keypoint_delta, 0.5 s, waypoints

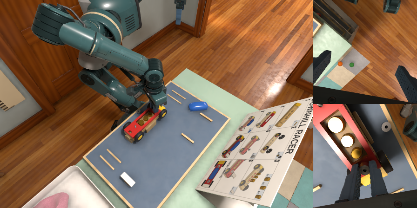R -10 666 467, 0 100 0, -49 0 87, 16. L 104 486 851, 0 100 0, 20 0 98, 110. Base. Camera 758, 0 81 59, 100 0 0

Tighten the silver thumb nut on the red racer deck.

R499501499505500487495500516 L500500500 B500500500
